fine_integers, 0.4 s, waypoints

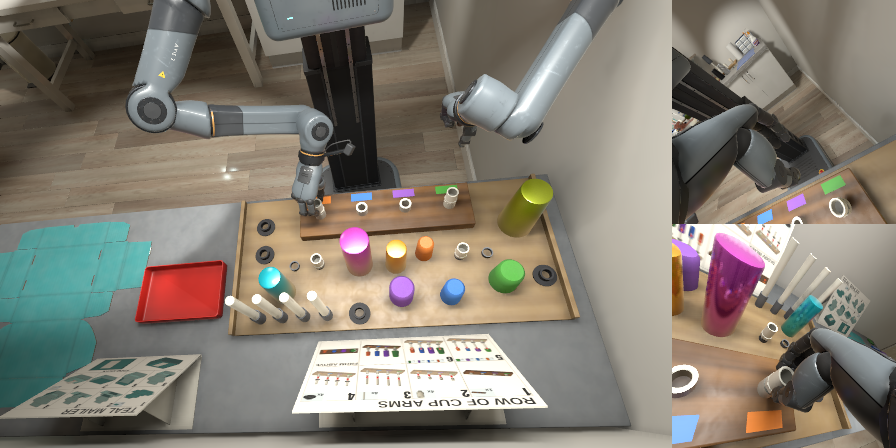R 369 -106 105, 2 0 -100, 86 -51 2, 21, tips 15 25 124, 25 64 124, 6 63 125, -14 43 56. L 324 260 270, 2 -1 -100, 100 0 2, 42, tips 17 -17 123, 26 -76 124, 6 -77 125, -13 -40 67. Base. Camera 848 23 948, -44 -9 -89, 9 99 -14
36948,-10644,10528,27153,15560,313,2138,1537,2533,12351,2505,6385,12427,560,6255,12450,-1358,4302,5609,32365,25977,27043,22023,22112,87,4225,1699,-1740,12329,2617,-7572,12428,560,-7659,12498,-1312,-4034,6654,0,0,0

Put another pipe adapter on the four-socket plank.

36900,-10328,10302,30200,8110,215,698,1976,4297,11880,2401,5639,12216,560,5776,12293,-1348,4306,5600,32417,26024,26956,22131,22058,70,4350,1770,-1736,12325,2601,-7614,12426,560,-7699,12450,-1334,-4049,6599,-4,-1,-6
